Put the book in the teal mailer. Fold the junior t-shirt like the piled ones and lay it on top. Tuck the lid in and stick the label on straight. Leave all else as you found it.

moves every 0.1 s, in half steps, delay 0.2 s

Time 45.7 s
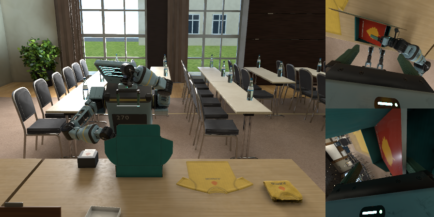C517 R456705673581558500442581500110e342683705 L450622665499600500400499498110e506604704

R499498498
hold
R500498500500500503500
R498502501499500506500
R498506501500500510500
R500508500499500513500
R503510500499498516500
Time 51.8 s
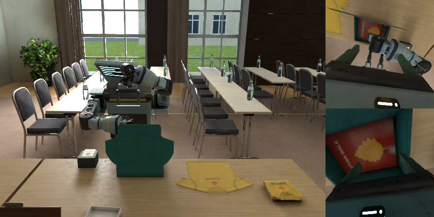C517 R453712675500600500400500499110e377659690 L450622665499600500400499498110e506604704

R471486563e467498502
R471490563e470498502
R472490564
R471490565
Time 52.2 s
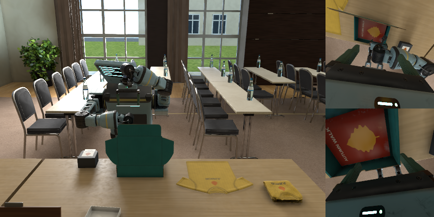C517 R446708688500600499400500498110e370656690 L450622665499600500400499498110e506604704

R471488563
R471490563
R473492561
R477492551
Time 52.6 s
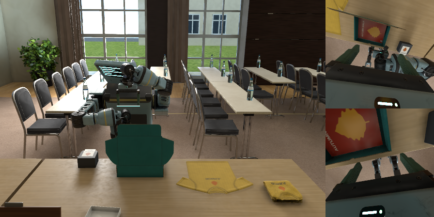C517 R440705702500600499400500499110e364656690 L450622665499600500400499498110e506604704

R484494536
R493498517
R498500504
R500500500
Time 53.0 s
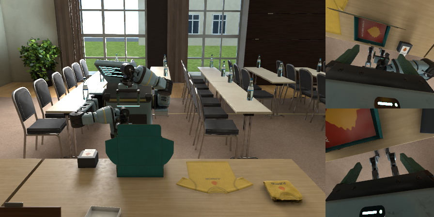C517 R435704712500600499400500499110e361656691 L450622665499600500400499498110e506604704

hold
R500498500 L500498500
R500488500e500494503 L500486503e501488504
R502472499e499488508 L501468504497500500500e499470508
R502456499497500500500e499476513 L499452506e495454513
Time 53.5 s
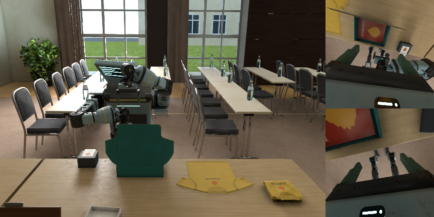C517 R435703712500600500400500499110e361656691 L450622665499600500400499498110e506604704

R500446500e499468516 L499444506e489450515
R499446498e498464518 L500444503498500501500e489452515
R500454500e497464520 L500452500e492456516
R500458500498500501500e498464521 L500460500e489458515
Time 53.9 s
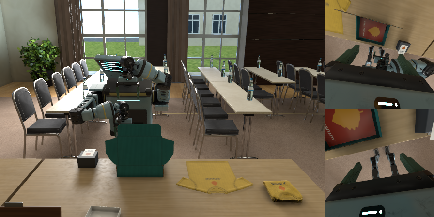C517 R435692712500600498400500498110e361651693 L450610666499600498400499498110e504595707

R500462500e496466525 L500464500e486460518
R500470503502500499500e494470529 L500470497502500499500e484462519
R500484503504500499500e492480533 L500486493e484472519
R498500501e496504522 L500506490504500499500e490492507
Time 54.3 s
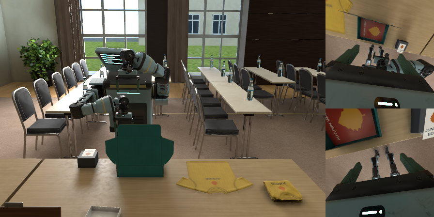C517 R435683712500600498400500499110e360643698 L450601667499600498400499498110e502585711

R500506500503500500500e500514507 L501512492
hold
hold
hold
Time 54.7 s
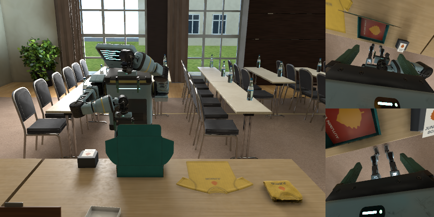C517 R435683712500600501400500499110e359642703 L450602665500600501400500498110e499583712

hold
B500501500
B500504500
B501507500
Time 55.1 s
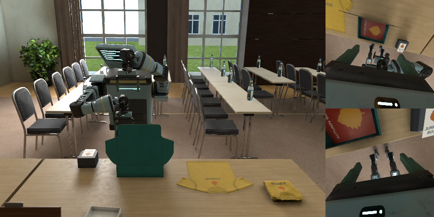C517 R435683712500600500400500499110e360642703 L450601665500600500400500498110e499582713

B501509500
B501512500
B501515500
B502517499
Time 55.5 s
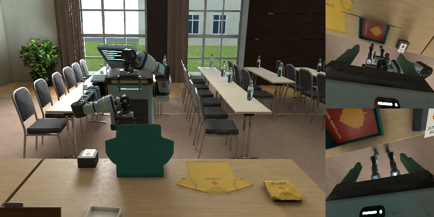C517 R438683712500600500400500499110e362642702 L453601665500600500400500498110e502582712

B502519499
B502522500
L500500500 B502524500
B502526500
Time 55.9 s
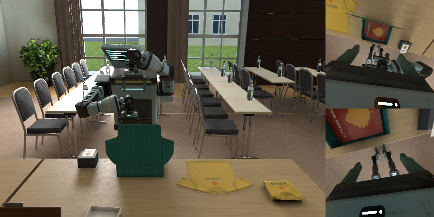C517 R446683711500600500400500499110e369642702 L461601664500600500400500498110e509582712

B502528500
B503530499
B503532499
B503534500
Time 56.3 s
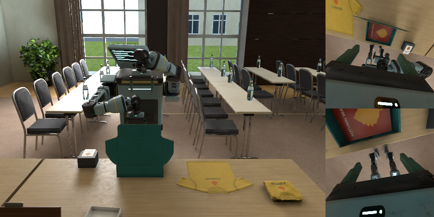C517 R458683710500600500400500499110e381642701 L473601663500600500400500498110e521582711

B503535500
B503535499
B503536499
B504537500
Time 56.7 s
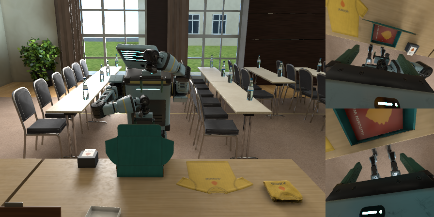C517 R473683709500600500400500499110e396642700 L488601662500600500400500498110e535582710

B504538500
B504539499
B503539499
B503539500
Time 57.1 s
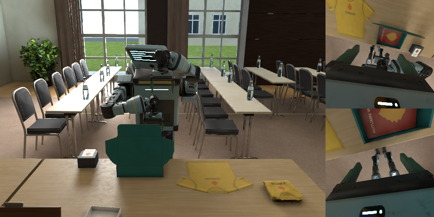C517 R490683708500600500400500499110e412642699 L504601661500600500400500498110e552582708

B503539500
B504539499
B504539499
B503538500
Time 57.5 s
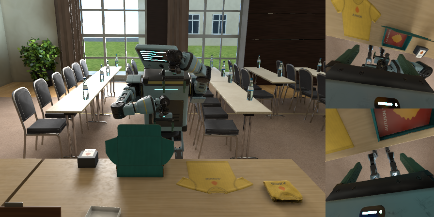C517 R507682706500600500400500499110e429642698 L522601660500600500400500498110e569582707

B503537500
B503536499
B503535499
B503533500
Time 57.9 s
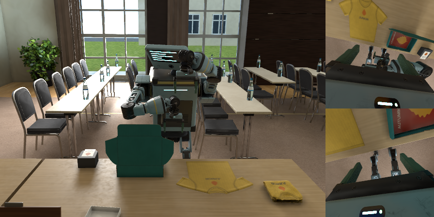C517 R524683705500600500400500499110e446642696 L538601658500600500400500499110e586582705

B503531500
B503530499
B503528499
B502526500
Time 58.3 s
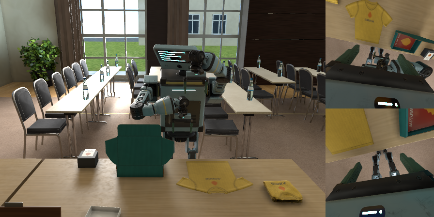C517 R538683704500600500400500500110e461642695 L553601657500600500400500499110e601582704

B502524500
B502522500
B502520500
B502517500
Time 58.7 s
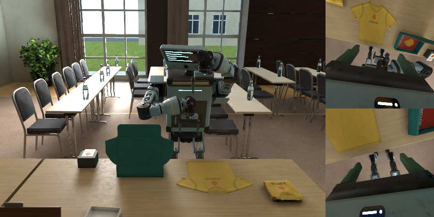C517 R550683703500600500400500500110e473642694 L564601656500600500400500499110e612582703

B501514499
B501512500
B501510500
B501507500
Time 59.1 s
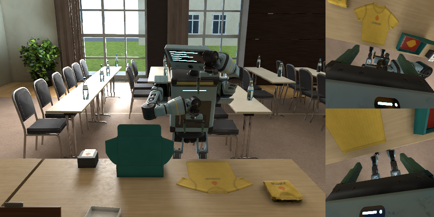C517 R557683702500600500400500500110e480642694 L571601655499600500400499499110e620582702

B500504500
hold
B501503500
B504508500
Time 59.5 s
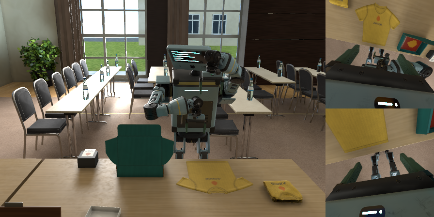C517 R560683702500600500400500500110e484642694 L574601655499600500400499499110e623582702

B507513500
B509518499
B511523499
B512526500
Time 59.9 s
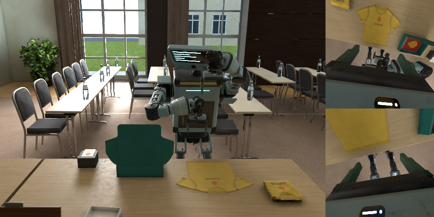C517 R563682700500600500400500500110e487642692 L577601653500600500400500499110e626582700

B514529500
B515532500
B516535499
B517536499
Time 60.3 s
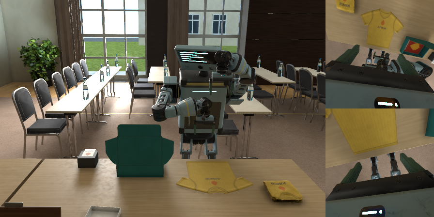C517 R575682694500600500400500500110e498642687 L589601647500600500400500499110e637582695

B518536500
B517535500
B517535499
B516533499
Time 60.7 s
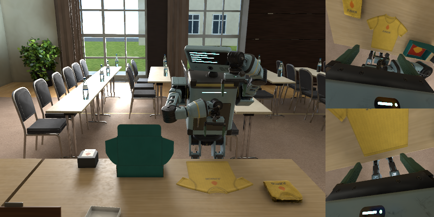C517 R591682687500600500400500500110e513642679 L605601640500600500400500499110e653582687

B515531500
B513528500
B512525500
B510521500
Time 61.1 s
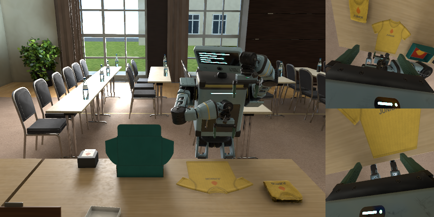C517 R606683680500600500400500500110e528642672 L620601633499600500400499499110e668582680

B508516500
B505511500
B503506500
hold
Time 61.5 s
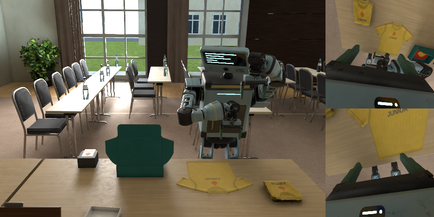C517 R614683675500600500400500500110e538642668 L628601628499600500400499499110e677582676

hold
hold
hold
hold
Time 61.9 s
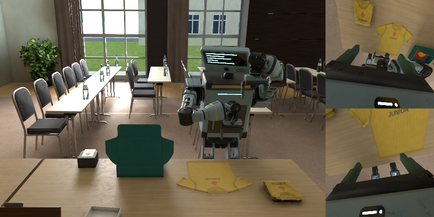C517 R615683675500600500400500500110e539642667 L629601628500600500400500499110e679582675

hold
hold
hold
R498502494500492500460e497492500 L509510506500500500460e523498501
R496504488500484500460e493482497 L520520515500500500460e547494503
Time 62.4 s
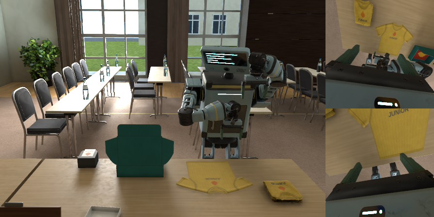C517 R615683675500600500400500500110e539642667 L629601628500600500400500499110e679582675

R496506481500476500460e489474498 L532532524500500500460e567492508
R496510478500468500460e490482500 L538540529500500500460e577490514
R495510476500464500466 L543544533502500499466e575494515
R494510475500464500500 L543546533e572502515
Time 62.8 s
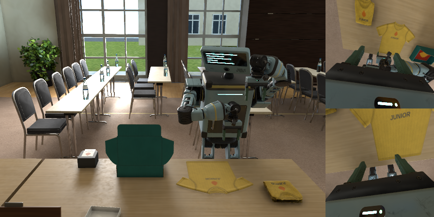C517 R614683673500600500401500489076e538639667 L633605631500600499400500499076e688581676

R493508473500464500500 L542544531
R493510473500464500500 L542544531
R493510473500466500500 L542544531
R494510475500466500500 L541544532
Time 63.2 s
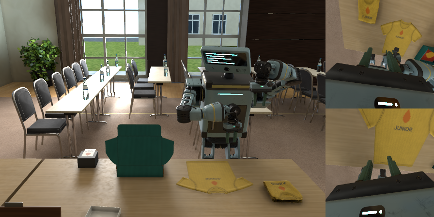C517 R613685668500600500406500465042e536638667 L641614637500600499400500499042e704581679

R494510475500464500500 L539544531501498502500
R494510475500464500500 L539544531
R494508475500466500500 L536548533
R494508475500466500500 L528550536e543516519
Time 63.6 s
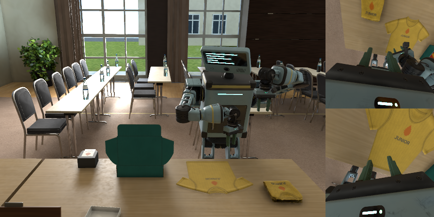C517 R612688661500600500421500438042e534638667 L651625645500600500400500499042e717586682

R494510475500464500500 L520552538
R494510475500464500500 L510554537
R493512473500466500500 L500558537
R493510473500466500500 L491556536e507526493
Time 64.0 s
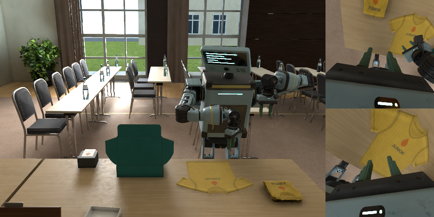C517 R611690656500600500441500419042e534637668 L657636653500600500400500498042e727590685

R494508475500464500500 L484554536e501528487
R494508475500464500500 L480552534e492520486
R494508475500464500500 L478552535
R494510475500466500500 L477554536
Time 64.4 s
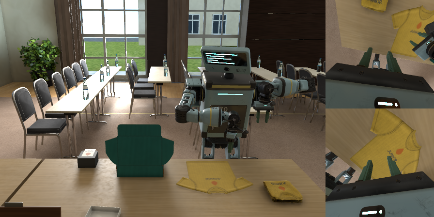C517 R609692650500600500465500406042e534638668 L656649661500600500400500498042e729596684

R494510475500466500500 L477554536
R494512475500464500500 L478554535
R497516475500464500500 L478554535
R497516475500464500500 L476554535
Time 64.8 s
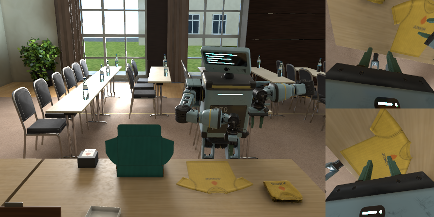C517 R608694644500600500491500400042e534638667 L651661669500600500400500498042e726600680

R496518478499464498500 L476554535e470516479
R496518478499466498500 L478554535
R496518478500466500500 L478554535
R499522478500464500500 L476554535
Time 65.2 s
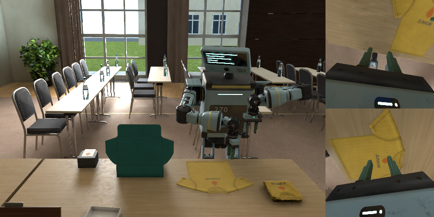C517 R607698639500600500519500402042e535639667 L645674676500600500400500498042e721604676

R498520477500464500500 L472552533
R496520478500466500500 L469552529
R496520478500466500500 L464550528
R498518477498464501500 L463548527
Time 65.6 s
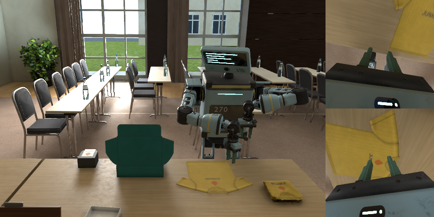C517 R607702634500600500544500410042e537640667 L640686684500600500400500498042e713610671

R498518477498464501500 L459548525e440530481
R498520480500466500500 L456546521
R498520480500466500500 L452544519
R498520477499464498500 L451544518
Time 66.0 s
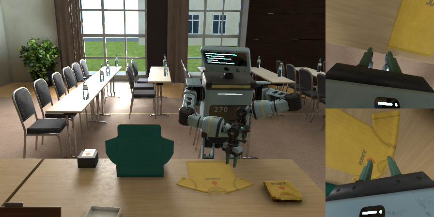C517 R606707629500600500567500426042e540641667 L632697689500600500400500498042e700618666

R498520477499464498500 L451544518
R496520478500466500500 L451544518
R498522477500464500500 L451544518
R498526477500464500500 L453546517
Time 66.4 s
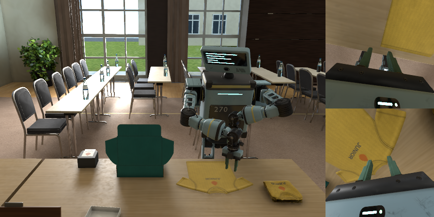C517 R606711624500600500584500446042e542643667 L621707693501600500400501498042e686626664

R496534478500464500500 L454548515e446534507
R498542477500464500500 L456550514
R499550474498466501500 L462554512
R499554474498466501500 L467554509
